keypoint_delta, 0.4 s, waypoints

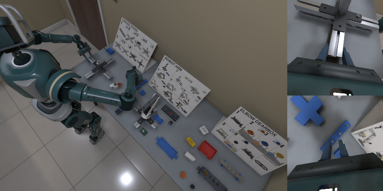R 17 1100 673, 26 94 21, 93 -31 21, 24. L -422 1135 934, 52 68 -52, -70 0 -71, 40. Base. Camera 1158, 5 89 45, 100 -5 0

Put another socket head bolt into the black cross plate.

R535518526435500452439527455 L500500500508500508492500491 B500500500
